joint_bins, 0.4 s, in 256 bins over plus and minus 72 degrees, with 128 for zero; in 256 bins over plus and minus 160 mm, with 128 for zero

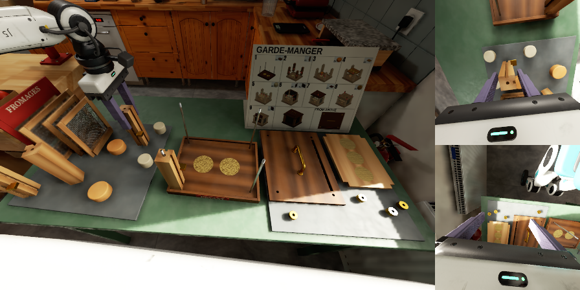R joints 36 107 -3 123 121 -109 32, 260 -404 294, 0 0 -100, 0 100 0, 128. L joints 109 53 -112 90 -79 84 -55, 501 328 132, 0 0 -100, -100 -3 0, 56. Torso joints 356. Base. Head 6 53. Camera 144 7 497, 60 6 -80, 10 -99 0

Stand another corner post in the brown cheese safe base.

128 128 128 128 128 128 128 255 125 128 127 128 126 125 128 111 128 128 128 128 128 128
